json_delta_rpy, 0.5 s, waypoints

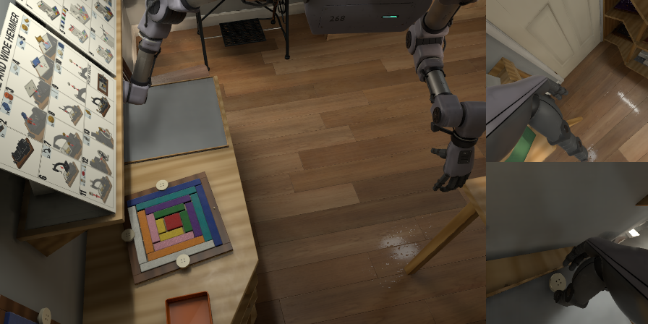R -79 -782 857, 0 0 -100, -67 -74 0, 49, tips 15 15 124, 23 79 126, 5 79 125, -11 40 66, -27 38 59. L 224 299 916, -38 0 -92, -92 -1 38, 96, tips 15 12 123, 26 -105 124, 5 -106 125, -16 -106 122, -40 -102 103. Base. Camera 842 -285 1881, -57 -1 -82, 2 100 -3

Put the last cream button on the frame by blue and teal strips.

{"right": {"position": {"x": -3.6, "y": 1.0, "z": -30.6}, "rotation": {"roll": 0.0, "pitch": 0.4, "yaw": -0.6}, "thumb": {"thumb_x": -0.1, "thumb_y": 0.1, "thumb_z": 0.0}, "index": {"index_x": 0.1, "index_y": -0.3, "index_z": 0.2}, "middle": {"middle_x": 0.0, "middle_y": 0.7, "middle_z": -0.1}, "ring": {"ring_x": -0.1, "ring_y": -0.4, "ring_z": -0.5}, "little": {"little_x": -0.3, "little_y": -0.1, "little_z": -0.3}}, "left": {"position": {"x": -0.1, "y": -0.1, "z": 0.0}}, "base": {"forward": 0.0, "left": -0.2, "turn_left": 0.0}}
